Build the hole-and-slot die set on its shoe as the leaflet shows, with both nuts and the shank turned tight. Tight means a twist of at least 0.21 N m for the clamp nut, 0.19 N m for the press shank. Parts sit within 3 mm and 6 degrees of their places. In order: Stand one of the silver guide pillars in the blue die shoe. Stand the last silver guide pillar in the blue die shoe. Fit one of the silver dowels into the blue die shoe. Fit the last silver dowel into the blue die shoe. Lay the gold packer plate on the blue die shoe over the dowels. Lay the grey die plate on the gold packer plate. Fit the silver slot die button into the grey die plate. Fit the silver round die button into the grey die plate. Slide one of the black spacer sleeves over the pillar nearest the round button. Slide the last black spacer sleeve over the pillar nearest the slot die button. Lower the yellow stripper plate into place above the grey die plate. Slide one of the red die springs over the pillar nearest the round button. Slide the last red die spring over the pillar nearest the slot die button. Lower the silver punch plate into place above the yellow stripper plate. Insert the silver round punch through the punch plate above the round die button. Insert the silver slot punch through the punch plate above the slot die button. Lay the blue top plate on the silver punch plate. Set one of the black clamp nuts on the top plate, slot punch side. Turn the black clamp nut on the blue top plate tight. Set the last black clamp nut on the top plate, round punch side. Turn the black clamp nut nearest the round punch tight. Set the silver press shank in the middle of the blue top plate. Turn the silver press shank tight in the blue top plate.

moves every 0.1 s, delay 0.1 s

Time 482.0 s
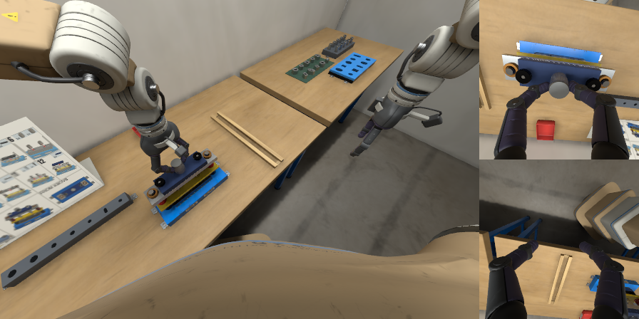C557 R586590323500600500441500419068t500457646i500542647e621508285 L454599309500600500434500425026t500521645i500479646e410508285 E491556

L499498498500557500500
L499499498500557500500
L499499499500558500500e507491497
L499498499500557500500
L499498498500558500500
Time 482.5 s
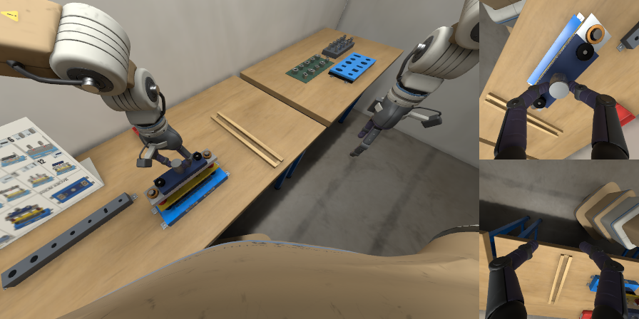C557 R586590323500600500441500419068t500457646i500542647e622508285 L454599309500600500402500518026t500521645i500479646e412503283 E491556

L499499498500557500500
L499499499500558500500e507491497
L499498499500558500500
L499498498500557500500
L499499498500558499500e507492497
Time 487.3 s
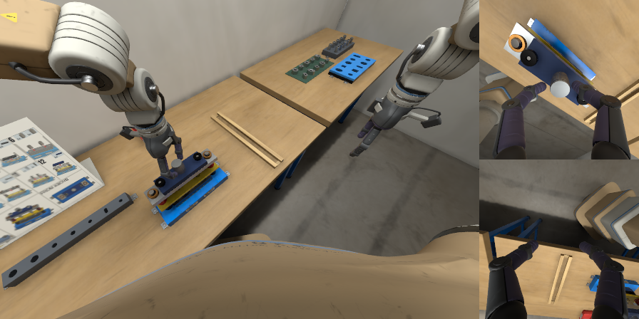C557 R586591323500600500441500419068t500457646i500542647e621508285 L454599309500600500495500600041t500529646i500471647e410507285 E491556

L499499499500443500500e501503501
L499499498500442500500e503498500
L500498498500442500500
L499498498500442500500e502499500
L499499499500443500500
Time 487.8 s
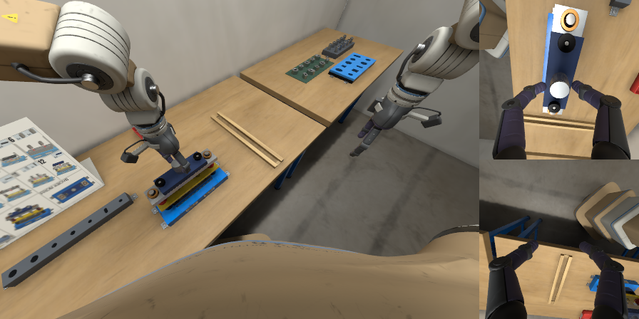C556 R586591323500600500441500419068t500457646i500542647e621509285 L454599309500600500407500537041t500529646i500471647e409509285 E491556

L499499499500442500500e501502501
L499499499500442500500e502498500
L499499498500443500500
L499498498500443500500e500502501
L499498499500441499500e501499500
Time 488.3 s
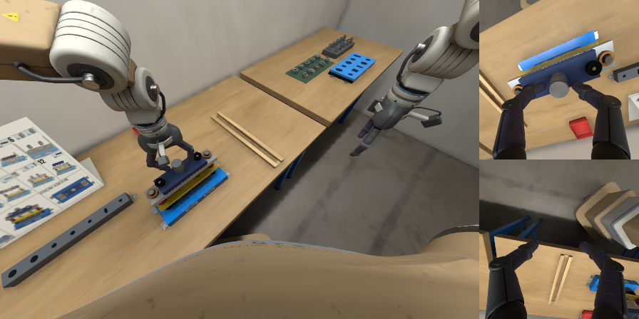C557 R586590323500600500441500419068t500457646i500542647e621508285 L454598309500600500414500449041t500529646i500471647e410508285 E491556

L499499499500442500500
L499499498500455500500
L499499498500477500500e499501500
hold
hold
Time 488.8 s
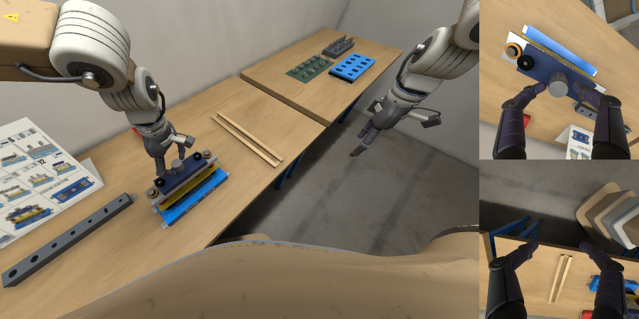C557 R586591323500600500441500419068t500457646i500542647e621508285 L454598309500600500480500402041t500529646i500471647e409509285 E491556

hold
Lt500490501i500510500
L499499500t500496499i500508498
Lt500497500i500504500
Lt500496499i500506499
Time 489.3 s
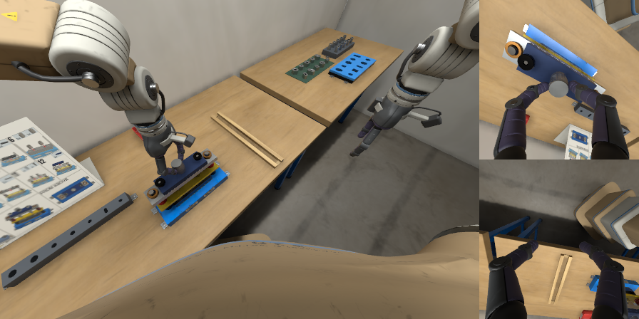C557 R586590323500600500441500419068t500457646i500542647e621508285 L454598309500600499480499402030t500524646i500477646e409509285 E491556

Lt500488497i500516495
Lt500482493i500526489
Lt500481493i500528488
Lt500481493i500528488
L499498498501512500500
L499498499501534500500
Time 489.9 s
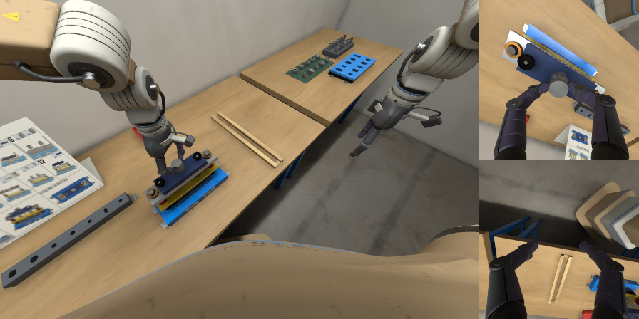C557 R586590323500600500441500419068t500457646i500542647e621508285 L454598309500600499480499402026t500521645i500479646e410509285 E491556

L499499499500551500500
L499499499500558500500e505492498
L499498499500557500500
L499498498500558500500
L499499498500557500500e505491497
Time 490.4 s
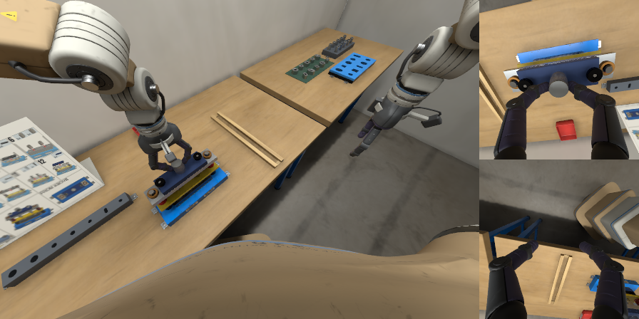C557 R586590323500600500441500419068t500457646i500542647e621508285 L454599309500600500410500457026t500521645i500479646e411505284 E491556

L499499498500558500500
L499498498500559500500
L499498498500557500500
L499499498500557500500e507492497
L499499498500558500500
